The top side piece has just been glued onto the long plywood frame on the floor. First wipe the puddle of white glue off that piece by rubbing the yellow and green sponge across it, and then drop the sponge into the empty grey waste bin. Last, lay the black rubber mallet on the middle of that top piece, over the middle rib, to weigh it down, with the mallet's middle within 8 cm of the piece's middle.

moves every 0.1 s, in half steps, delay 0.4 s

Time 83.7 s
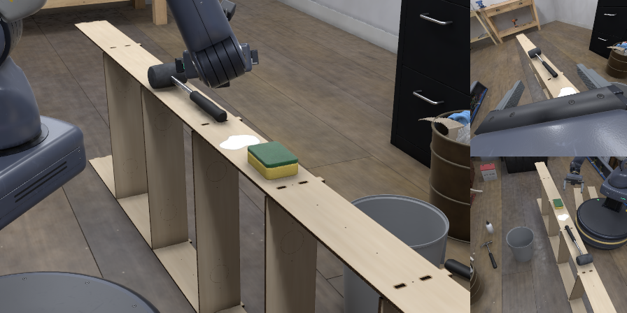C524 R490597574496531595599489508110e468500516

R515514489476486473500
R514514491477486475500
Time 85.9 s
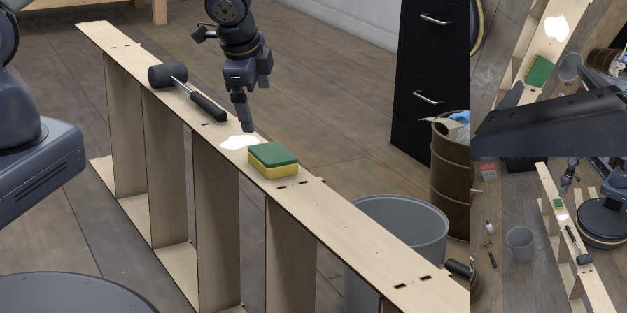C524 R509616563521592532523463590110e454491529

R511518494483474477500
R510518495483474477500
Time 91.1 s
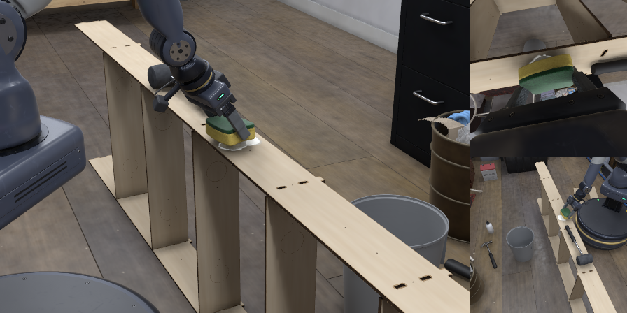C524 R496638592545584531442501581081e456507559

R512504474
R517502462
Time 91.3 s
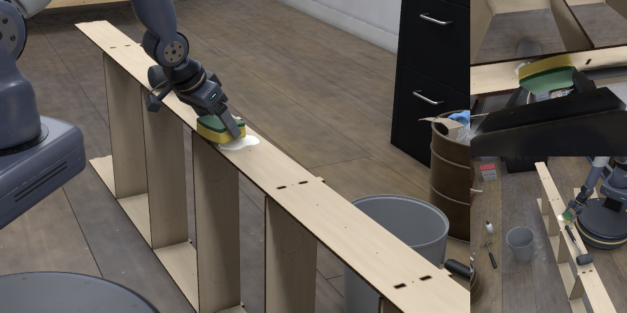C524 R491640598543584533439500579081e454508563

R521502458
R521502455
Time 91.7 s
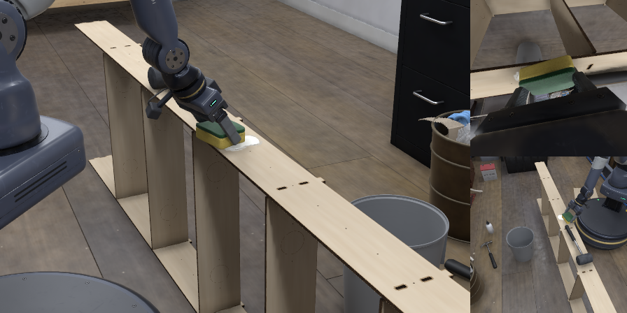C524 R492642595543584534438500579082e456511564

R524502455
R527502454
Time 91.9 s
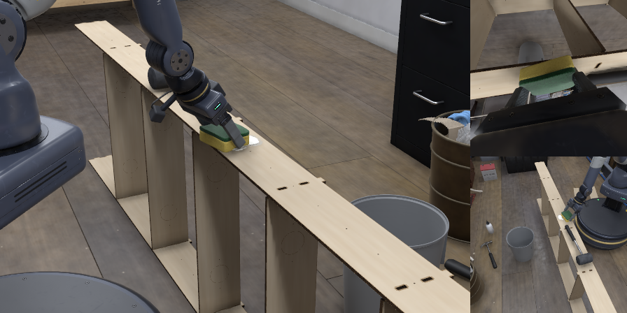C524 R495642591543584534438500579082e458511562

R528500456
R531500455
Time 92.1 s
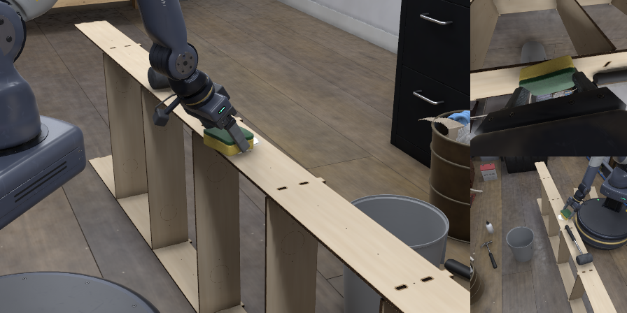C524 R497643586543584534438500579082e461511559

R531498458
R528484471
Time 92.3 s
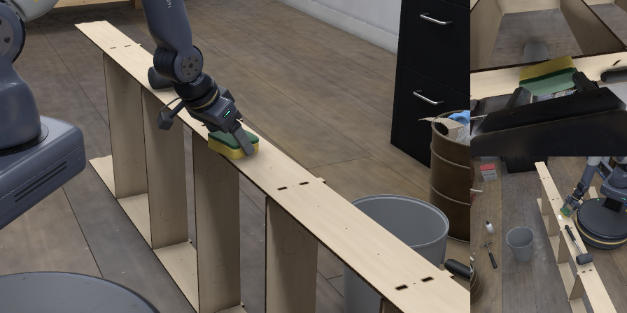C524 R499643582543584534438500579082e463510555

R521470494
R505474537
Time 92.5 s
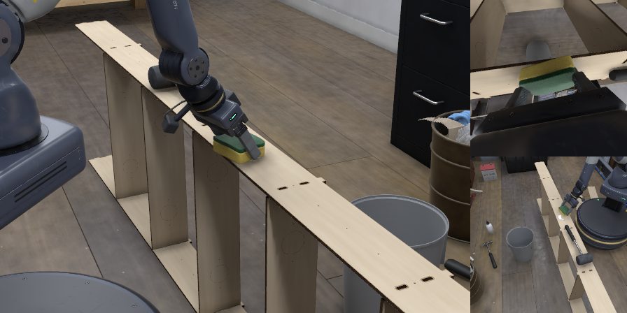C524 R502642577543584534438500579082e466510551

R489488576
R482498590
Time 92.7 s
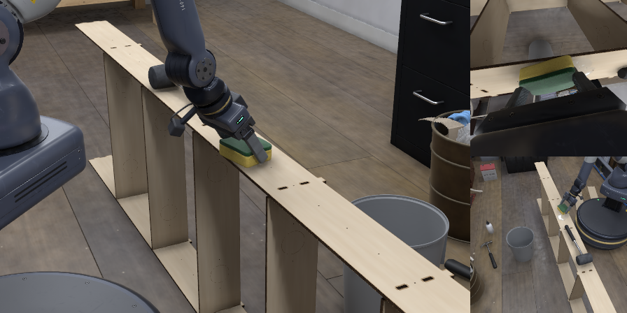C524 R505642573543584534438500579081e468510547

R480500592
R482502590
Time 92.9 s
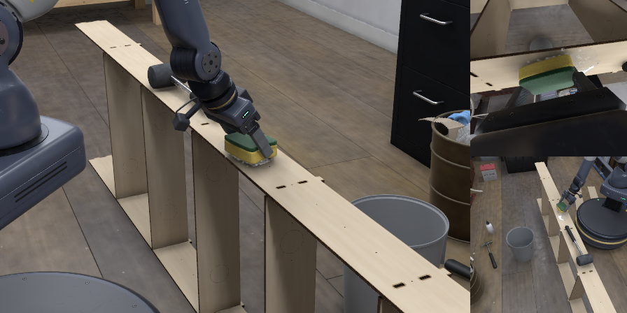C524 R507639574543584534439500579081e467508545

R484508582
R489520552
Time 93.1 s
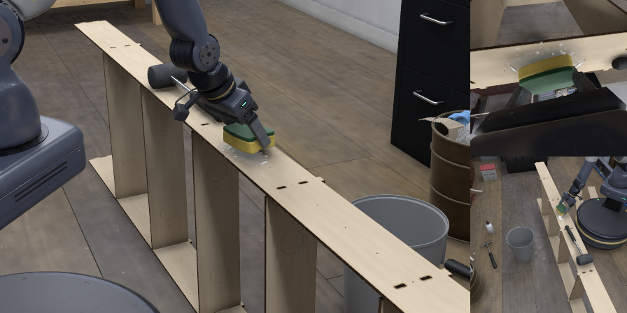C524 R506638584543584533438500579081e464507550

R496526520
R505518494
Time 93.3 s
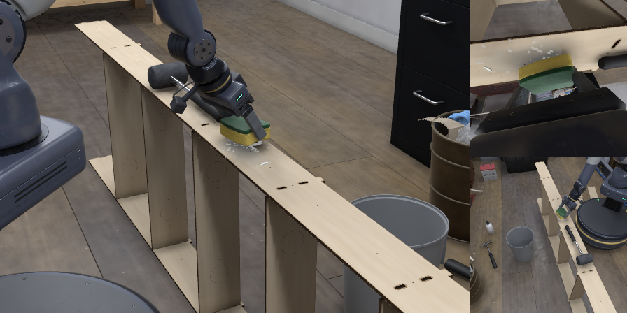C524 R504638594543584533438500579081e460508556

R513504476
R517504462
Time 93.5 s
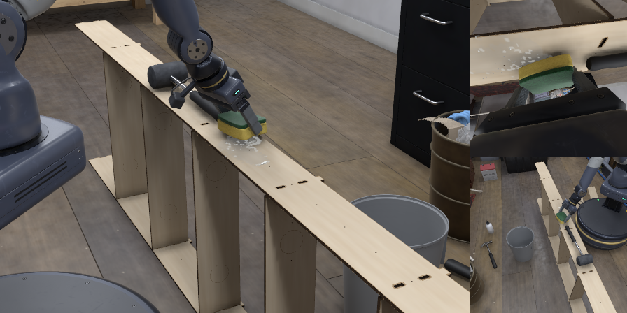C524 R502640602543584533438500579081e458510562

R518504458
R520502456
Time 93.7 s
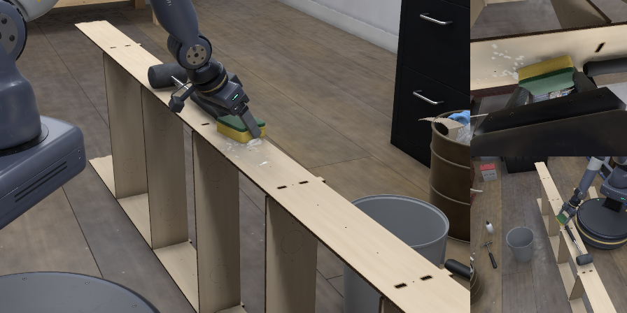C524 R502642604543584533438500579082e458513565

R521502455
R521502455
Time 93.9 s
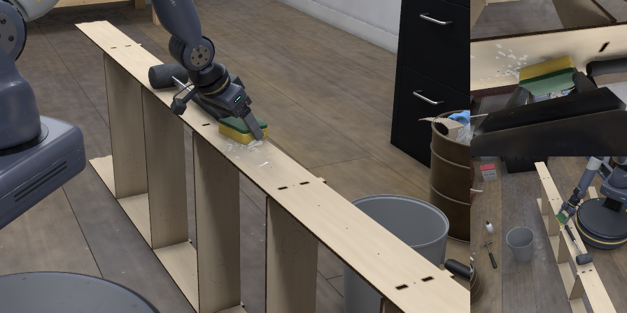C524 R504642601543584534438500579082e459513563

R518502455
R520502456
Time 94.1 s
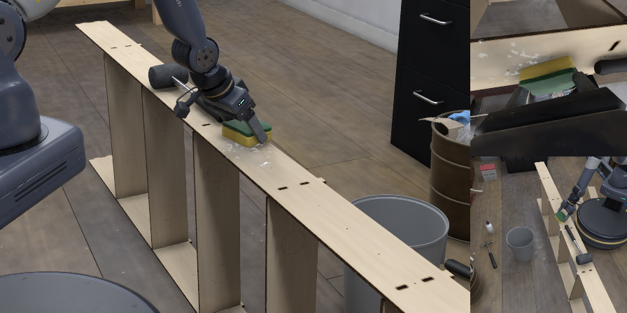C524 R506643597543584534438500579082e461513561

R520502456
R521502455
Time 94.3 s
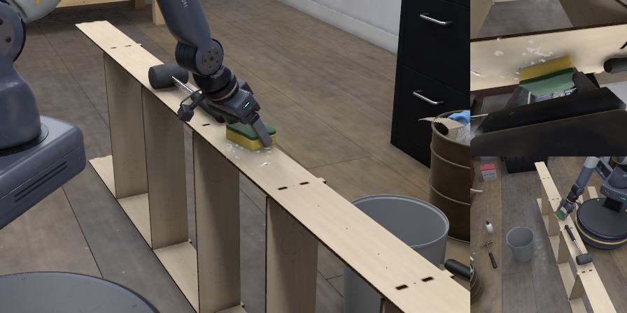C524 R507643593543584534438500579082e463513558

R518502455
R503502460
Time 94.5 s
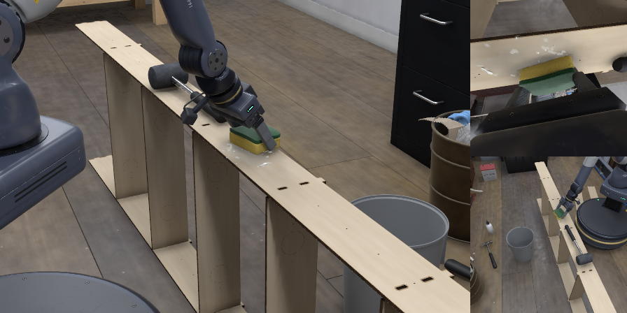C524 R510643588543584534438500579082e465513555

R481502470
R459502486
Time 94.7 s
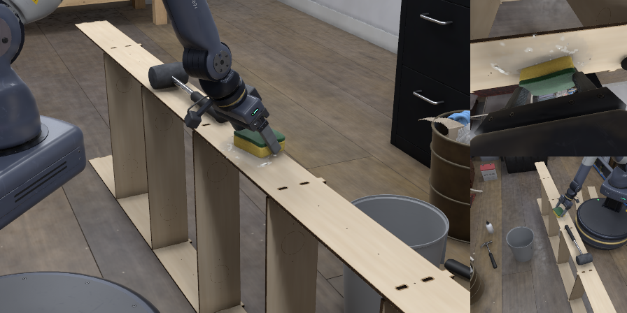C524 R512643584543584534438500579082e467513552

R445502499
R446502522
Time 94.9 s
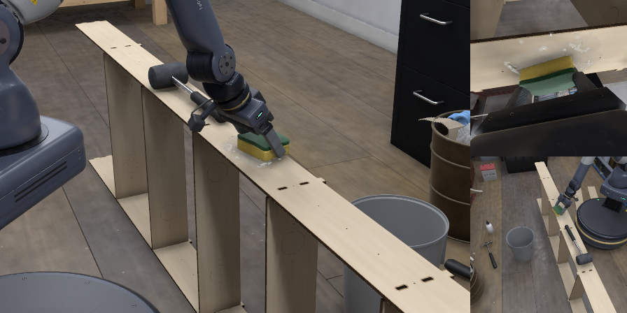C524 R513643579543584534438500579082e469512549

R453500541
R462500555
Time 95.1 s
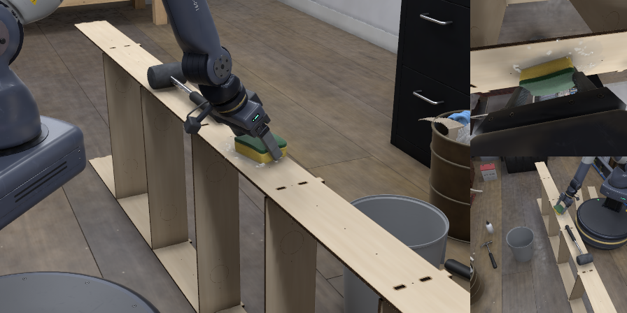C524 R512643577543583534438500579081e469512548

R474502560
R497502558
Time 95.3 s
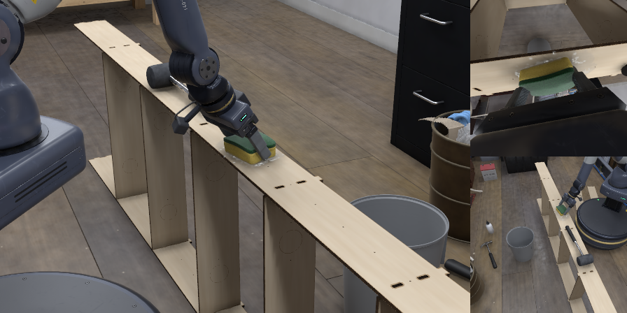C524 R506643578543584534438500579081e468511550

R517502547
R534500516
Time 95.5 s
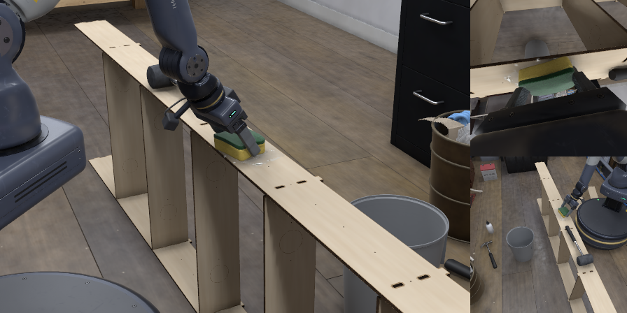C524 R500643584543584533439500579081e464511554

R543500482
R541500456
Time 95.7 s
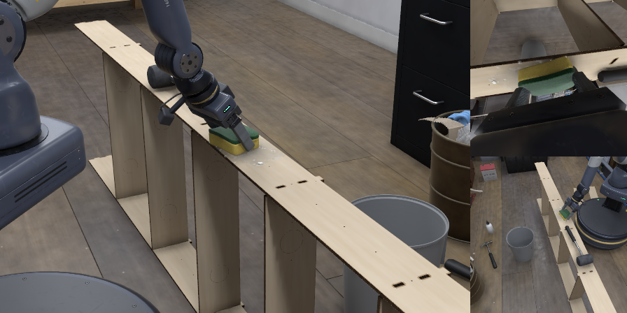C524 R499643590543584533439500579081e461511559

R533500441
R531500434
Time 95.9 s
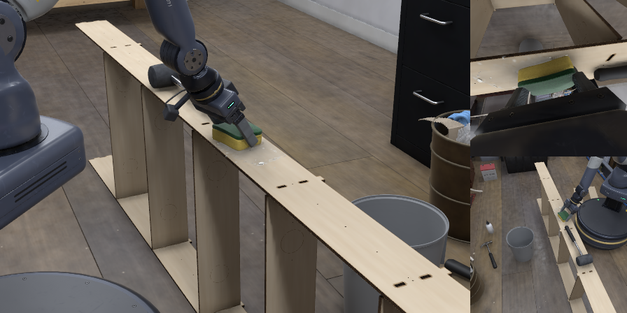C524 R501643595543584533438500579081e460512561

R530500433500500500500
R528500434
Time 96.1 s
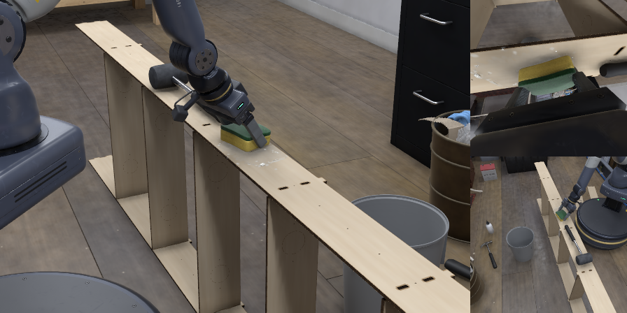C524 R506643592543584533438500579081e462513559

R527502436
R525502442
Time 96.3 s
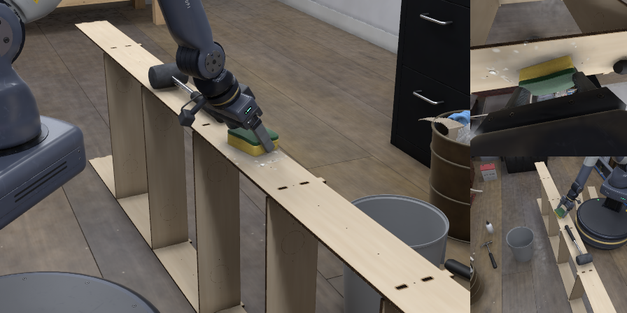C524 R508643587543584534438500579081e466512554

R523498446
R523488456
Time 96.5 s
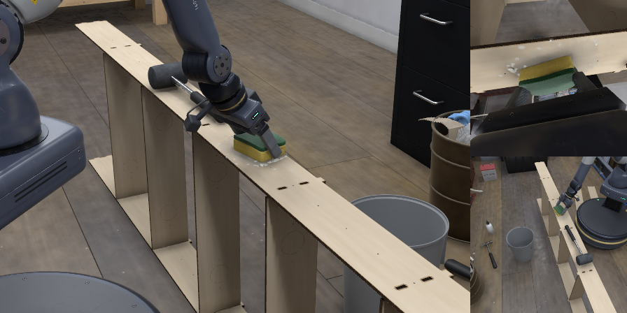C524 R512643578543584534438500578081e469512549

R519478469
R516466485
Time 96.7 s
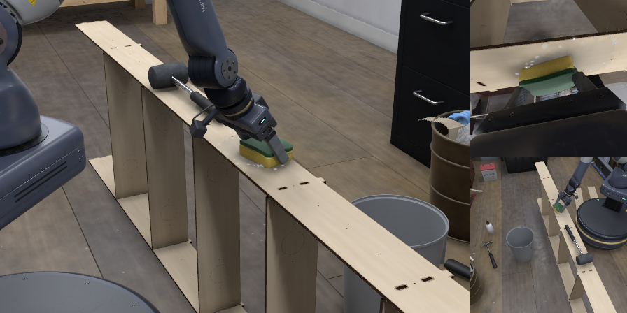C524 R515643571543584534438500578081e471512544

R513462498
R507476501
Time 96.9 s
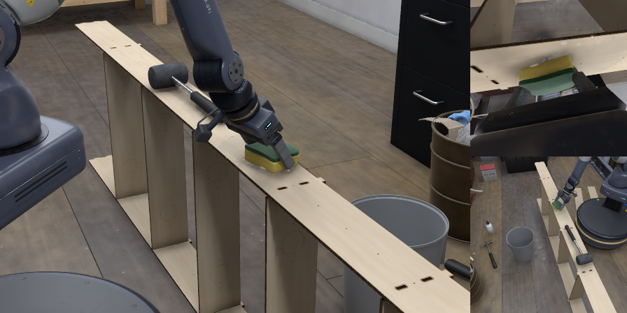C524 R517643567543584534438500578081e473512540

hold
R500498500
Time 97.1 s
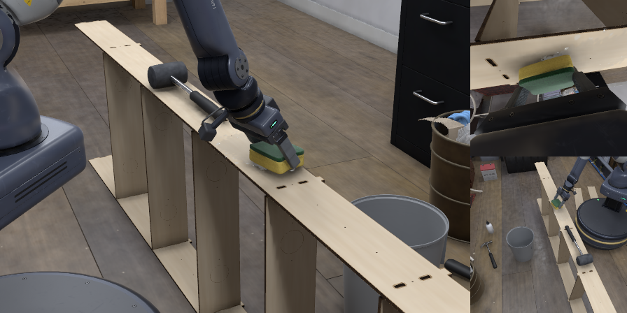C524 R519640563543584534438500579081e473510536

hold
hold
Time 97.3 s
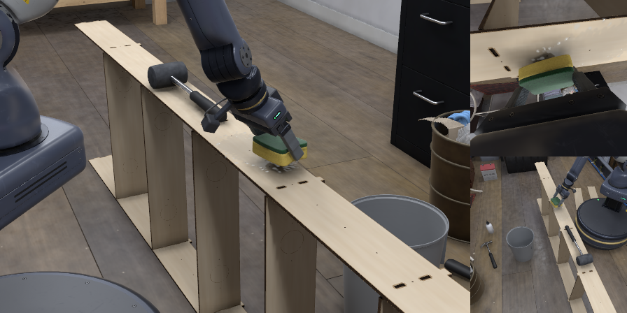C524 R521636563543584534438500579081e471507535

hold
hold
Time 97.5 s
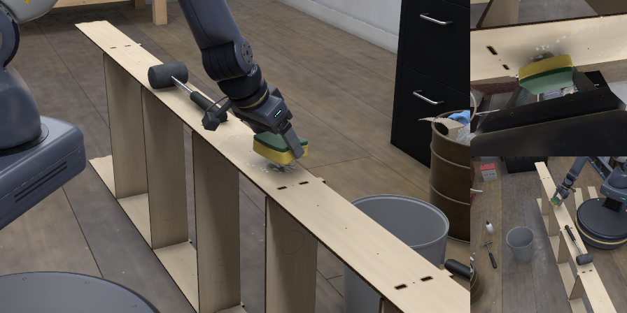C524 R521635563543584533438500579081e470507535

hold
hold
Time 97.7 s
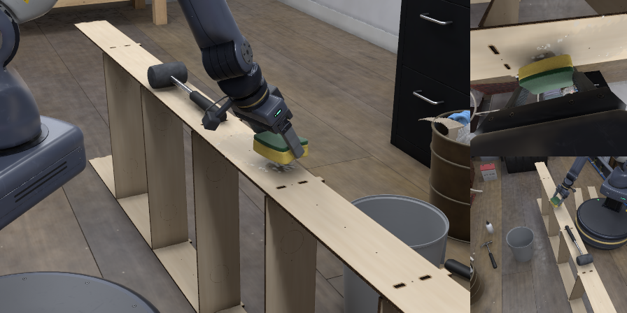C524 R521635563543584533438500579081e470506535

hold
hold
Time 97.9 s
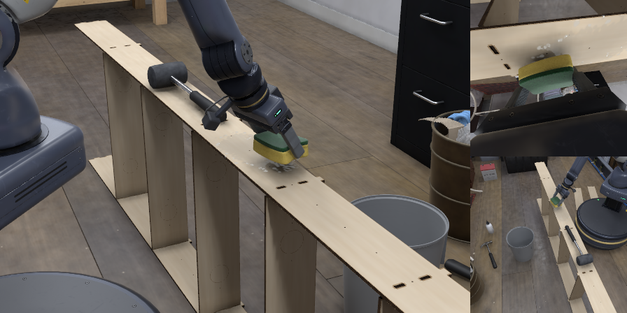C524 R521635563543584533438500579081e470506535

hold
hold
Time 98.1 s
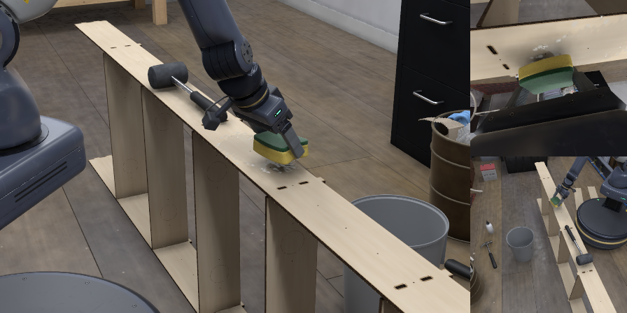C524 R521635563543584533438500579081e470506535

hold
hold
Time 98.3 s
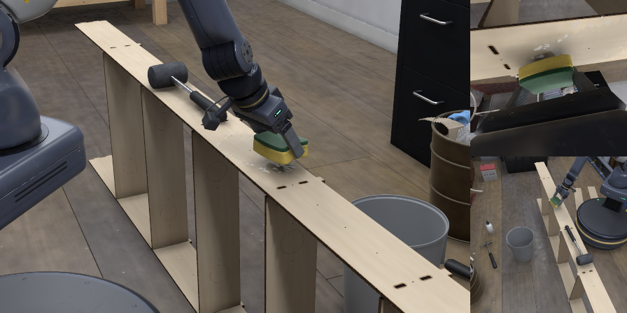C524 R521635563543584533438500579081e470506535

hold
hold
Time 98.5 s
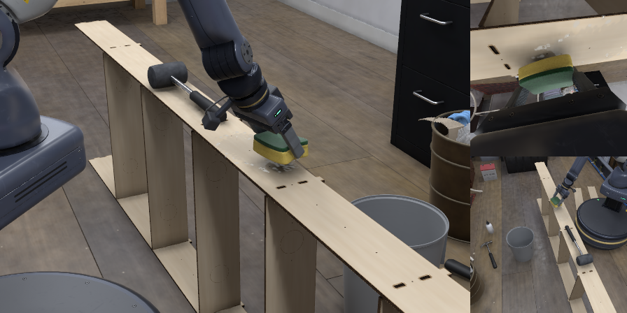C524 R521635563543584533438500579081e470506535

hold
hold
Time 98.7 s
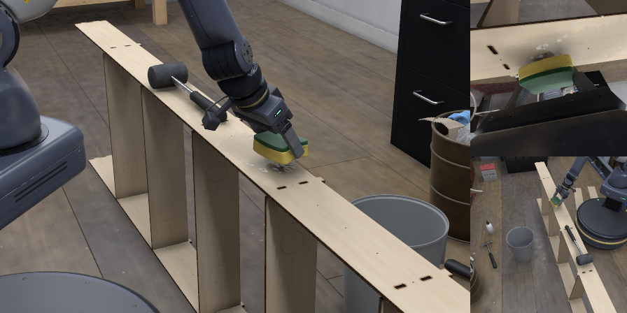C524 R521635563543584533438500579081e470506535

hold
hold
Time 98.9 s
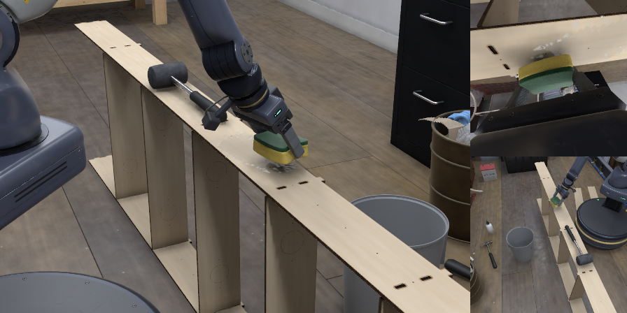C524 R521635563543584533438500579081e470506535

hold
hold
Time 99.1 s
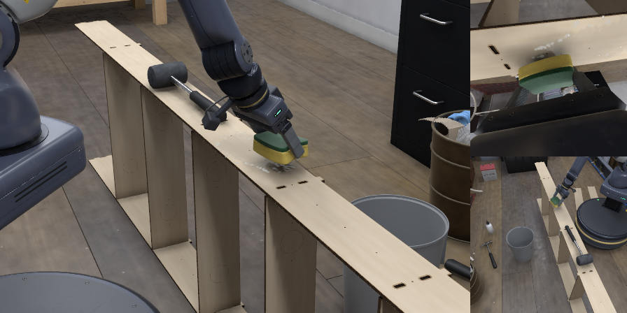C524 R521635563543584533438500579081e470506535

hold
hold
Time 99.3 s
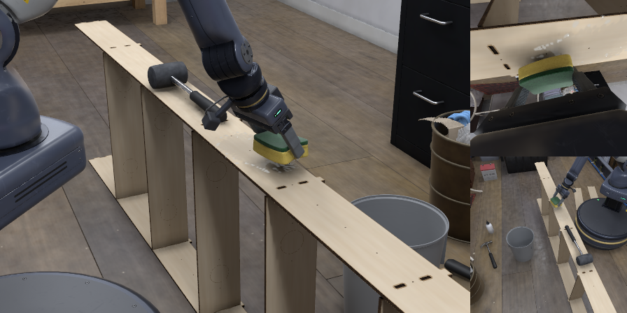C524 R521635563543584533438500579081e470506535

hold
hold
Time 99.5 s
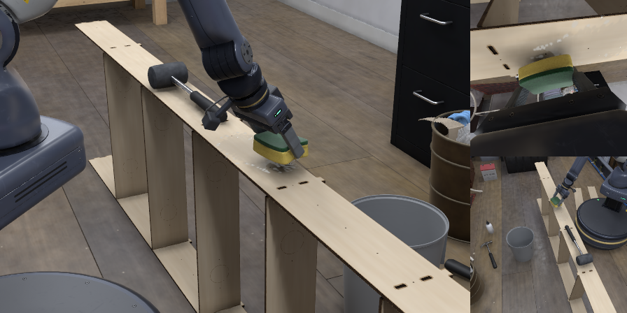C524 R521635563543584533438500579081e470506535

hold
hold
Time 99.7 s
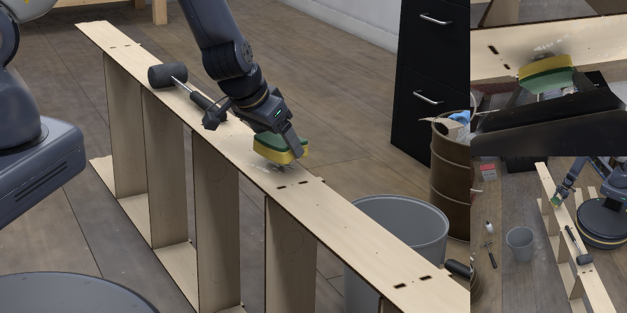C524 R521635563543584533438500579081e470506535

hold
hold
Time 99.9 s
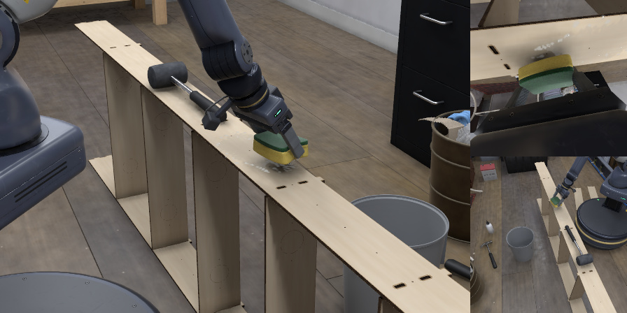C524 R521635563543584533438500579081e470506535

hold
hold
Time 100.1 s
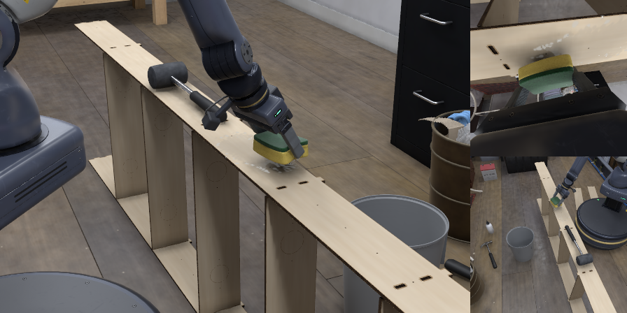C524 R521635563543584533438500579081e470506535

hold
hold
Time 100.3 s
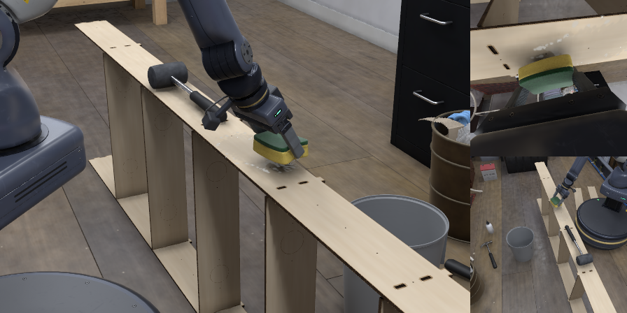C524 R521635563543584533438500579081e470506535

hold
hold
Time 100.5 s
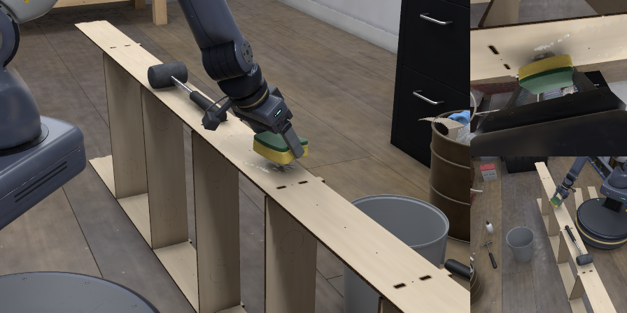C524 R521635563543584533438500579081e470506535

R488504492
R476508485
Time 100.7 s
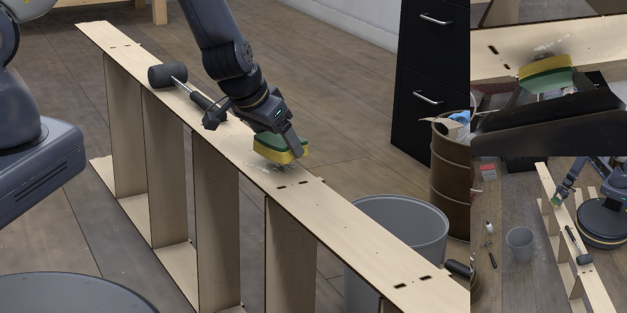C524 R521635563543584533438500579081e470506535

R470518479
R470528479
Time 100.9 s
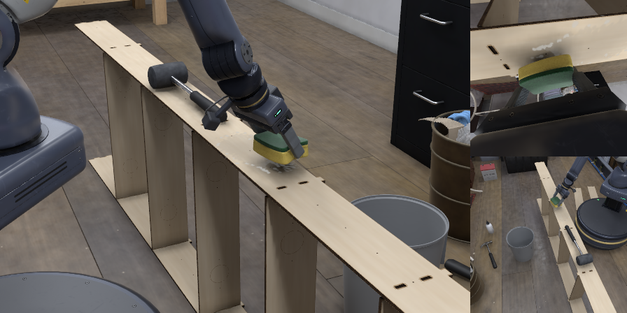C524 R521635563543584533438500579081e470506535

R479530484
R488522495
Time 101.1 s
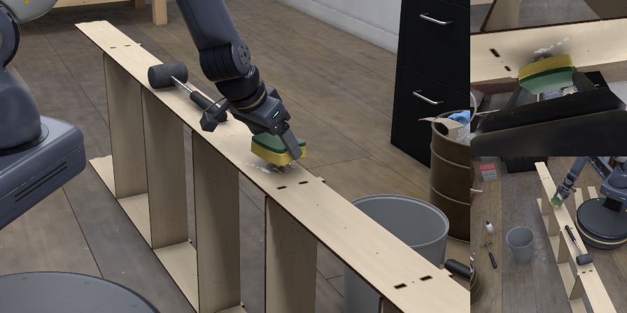C524 R519636562543584533438500579081e470507535

R488512511
R485504524
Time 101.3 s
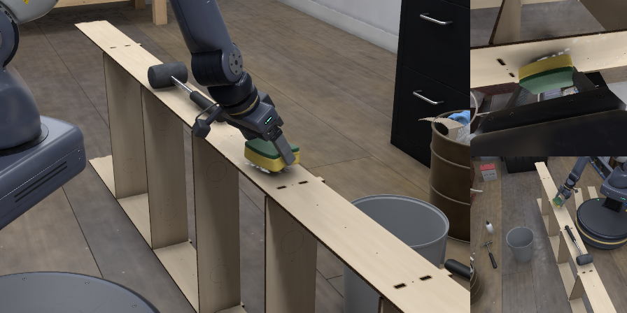C524 R516639560543584533438500579081e471507534

R482502532
R481502537
